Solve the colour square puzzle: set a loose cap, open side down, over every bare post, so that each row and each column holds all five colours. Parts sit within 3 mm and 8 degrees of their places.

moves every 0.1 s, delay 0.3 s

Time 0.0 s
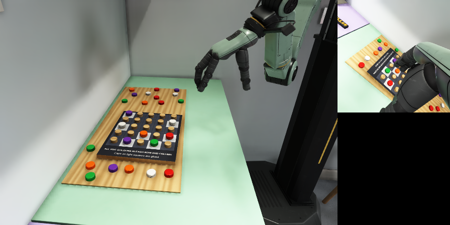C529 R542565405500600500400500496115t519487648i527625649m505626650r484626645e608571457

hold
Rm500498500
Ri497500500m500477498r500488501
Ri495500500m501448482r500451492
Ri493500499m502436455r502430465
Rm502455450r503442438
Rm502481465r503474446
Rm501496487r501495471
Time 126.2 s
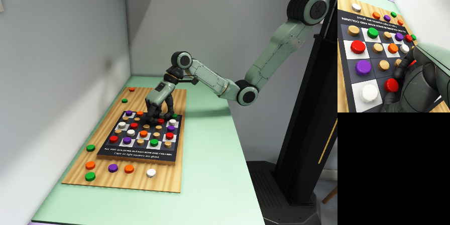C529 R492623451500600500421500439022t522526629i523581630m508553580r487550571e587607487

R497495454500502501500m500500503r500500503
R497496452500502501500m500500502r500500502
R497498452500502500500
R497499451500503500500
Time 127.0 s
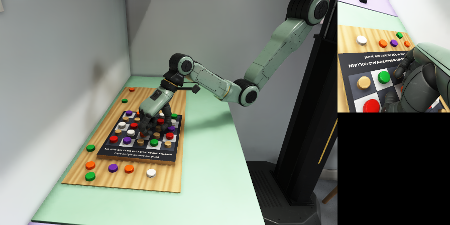C529 R490618417501600500418501443021t522528629i522584630m508552589r487549579e581600470

R497505457500503501500
R498508463500503501500
R499510472499502501500
R499513481499502501500
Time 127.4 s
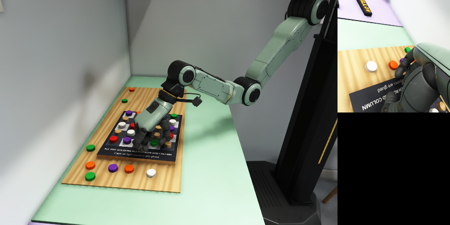C529 R488619395501600500416501446021t522528629i522584630m508552589r487549579e579593459

R499513490
R500510495
R500506499
hold
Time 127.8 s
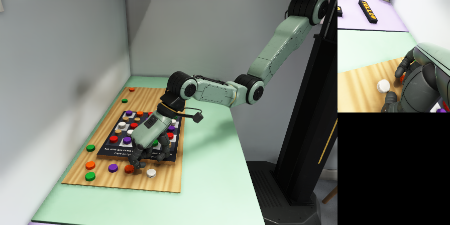C529 R488623382500600500414500449021t522528629i522584630m508552589r487549579e578588451

hold
hold
R499504500
R499509499
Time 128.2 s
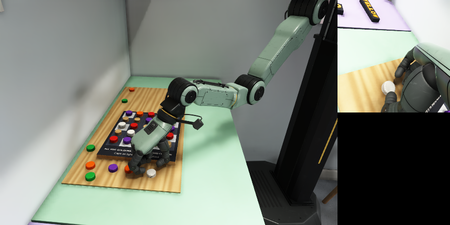C529 R488626381500600500414500449021t522528629i522584630m508552589r487549579e578588451

R500511500
R501511500t500502500i500498500
R500509500t500505500i501495500
R500506500
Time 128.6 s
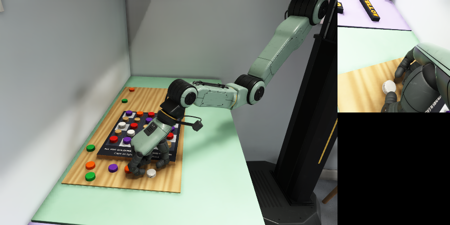C529 R487628381500600500414500449021t522528629i522584630m508552589r487549579e578588451

Ri501495500
Rt500502500i500495500
hold
Rt500499499i500499499
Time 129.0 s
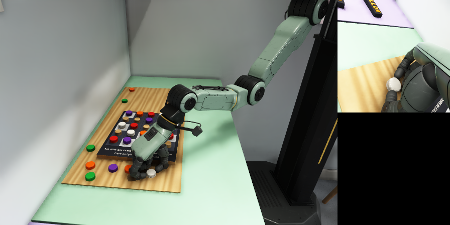C529 R487632381500600500414500449017t522531629i523581630m508552589r487549579e579589451

R501499500t500500499i500499499m500500496r500500497
R500495500
R500490500t500503500i500497500m500500496r500500496
R500487500m500500496r500500497
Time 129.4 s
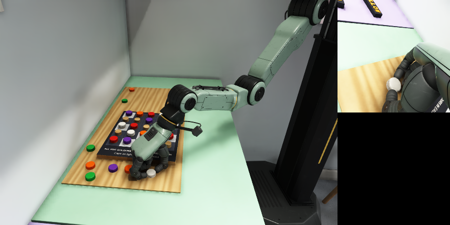C529 R487632381500600500414500449014t522532628i523578630m508552589r487549579e579589451

R500488500m500500496r500500497
R500491500t501503499i501497499m500500497r500501497
R500495500m500500498
Rr500501498
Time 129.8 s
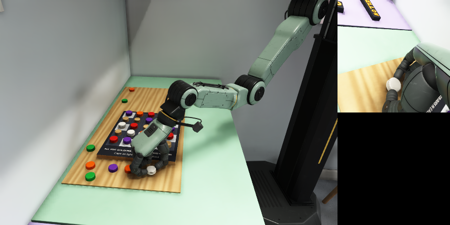C529 R487628381500600500414500449013t522533629i523578630m508553584r487549575e579588451

hold
hold
R499495502
R498489505500499500500
R494484516500497500500
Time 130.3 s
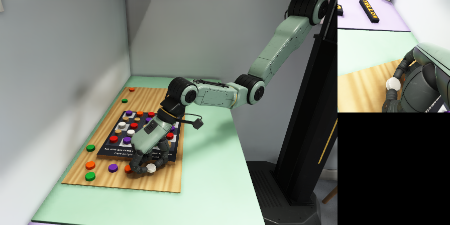C529 R487626381500600500414500449012t523533629i524578631m508553580r487550571e578588451

R489484528500496500500
R485489540500497500500
R483494547500497499500
R484498546500496499500
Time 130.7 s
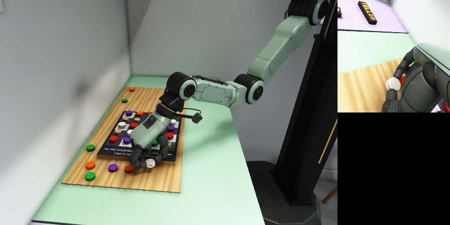C529 R486622384499600500415499447012t523533629i524578631m508553580r487550571e577588452

R486502540500496500500
R489505532500497500500
R491505525500497500500
R495505515
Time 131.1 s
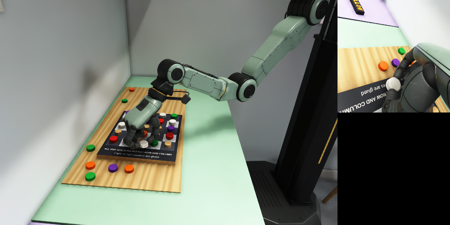C529 R479618403500600499418499443012t523533629i524578631m508553580r487550571e573590462

R498506507501499499500
R499504503
hold
hold
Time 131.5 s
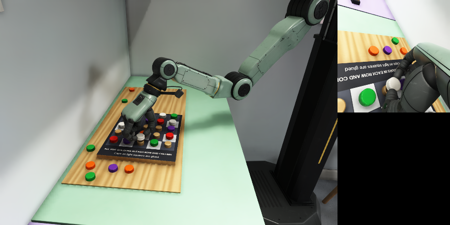C529 R475620414499600499421499439012t523533629i524578631m508553580r487550571e572592468

R501501500
R501503499
R500505499
R500506500
R500506500
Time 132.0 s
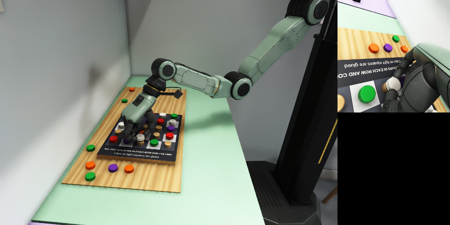C529 R475622415500600500421500439012t523533629i524578631m508553580r487550571e572591469

R500506500
R501506500
R501505500
R500503500
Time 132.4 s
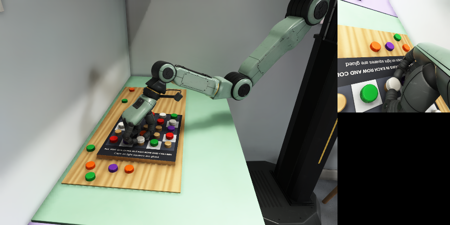C529 R475624415500600500421500439012t523533629i524578631m508553580r487550571e572592469

hold
hold
Rt500501499i500498499
Rt499500500i500499500
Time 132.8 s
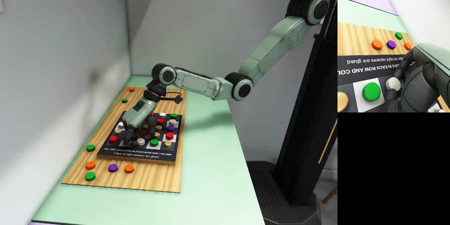C529 R475626415500600500421500439012t523533629i524578631m508553580r487550571e573592469

Rt500499500i500501500
hold
Rt500498500i500501500
Ri500501500
Rt500496500i499503500
Rt500497500i500503500
Rt500499500i500503500m500500504r500499504
Ri500501500
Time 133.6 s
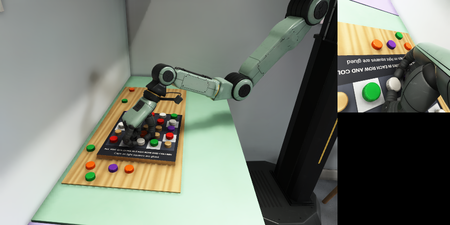C529 R475626415500600500421500439016t523531629i524580631m508553580r487550571e573592469

R500498501
R500496500m500500501
R500492500m500500502r500500501
R500489500m500500503r500500503
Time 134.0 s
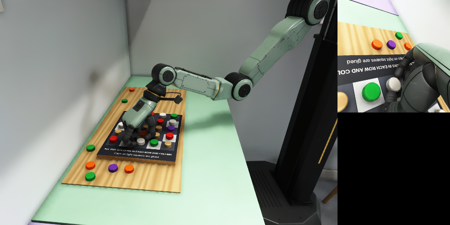C529 R475626415500600500421500439019t523530629i523583631m508553584r487549575e573592469

R498488507t500499500i500502500m500500504r500500504
R496490519
R493492533499501500500m500500502
R491493545499502500500
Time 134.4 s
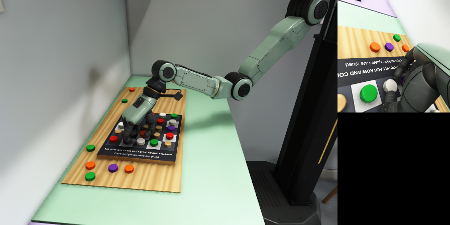C529 R475622415500600500421500439019t523529629i523583631m508552587r487549577e572592469

R490495551500502500500
R488497552501502500500
R488499552500503500500
R488499554
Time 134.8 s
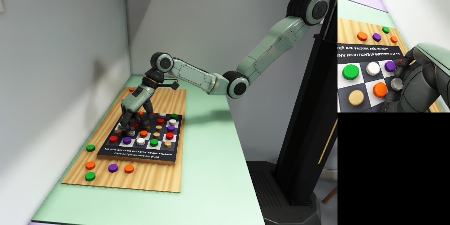C529 R472619431500600499420499440020t523529629i523585631m508552589r487549579e571593475

R489500554500502499500
R488500554501503499500
R488500554
R488499554500502500500
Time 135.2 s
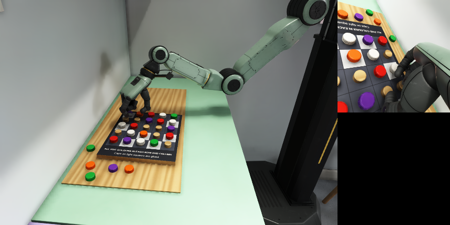C529 R468618452499600499418499443020t523529629i523585631m508552589r487549579e569594486

R488499554500503500500
R488499554
R488500554501502500500
R488501553500503500500
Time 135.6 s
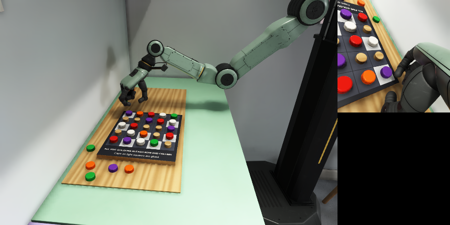C529 R462618479500600499416500446020t523529629i523585631m508552589r487549579e566591497

R488500552500503501500
R489501553501502501500
R489503553501502500500
R489506553500503500500
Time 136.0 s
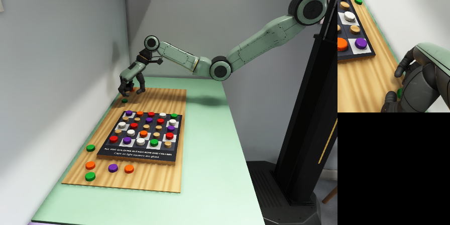C529 R456619504500600499414500449020t523529629i523585631m508552589r487549579e562586509

R489508549
R491510544501502501500
R493510537501503501500
R494509529
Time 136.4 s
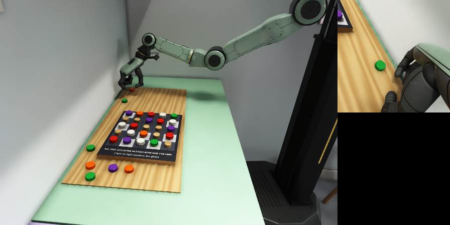C529 R452621527501600499412500452020t523529629i523585631m508552589r487549579e558577520

R495507520501502501500
R497505512
R499503506
hold
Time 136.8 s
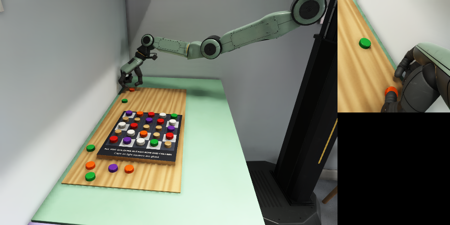C529 R449625543500600499411500455020t523529629i523585631m508552589r487549579e554566529

hold
hold
R499506500
R499511500
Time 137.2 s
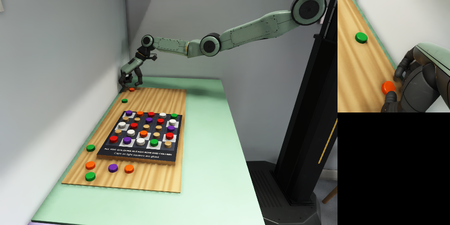C529 R448626545500600500410500456020t523529629i523585631m508552589r487549579e553563531

R500512500
R500511500t500502500i500498500
R500509500t500505500i500495500
R500505500i500495500
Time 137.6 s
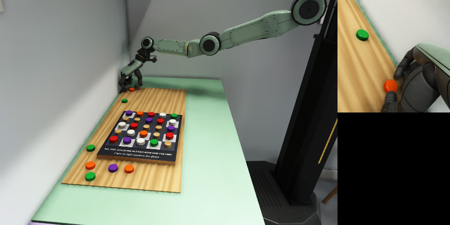C529 R448629545500600500410500455020t523529629i523585631m508552589r487549579e553562531

R500504500i500495500
Ri501495500
Rt500497500i500499500
R502503500t500499499i500498499m500500499r500500499
